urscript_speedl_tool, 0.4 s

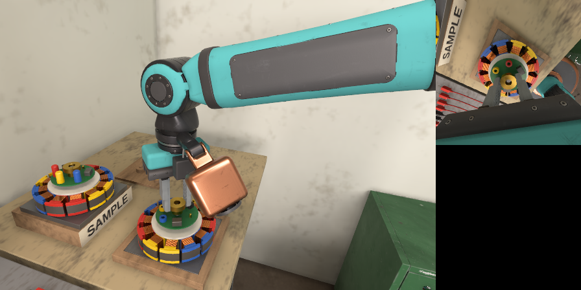R -61 308 401, 0 100 0, 89 0 46, 31. Base. Camera 408, 3 42 91, 100 -6 0

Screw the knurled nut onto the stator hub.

speedl(in_tool([-0.001, 0.003, 0.000, -0.01, 0.00, 1.48]), a=5)
rq_move(254)
set_base([0.000, 0.000, 0.000])
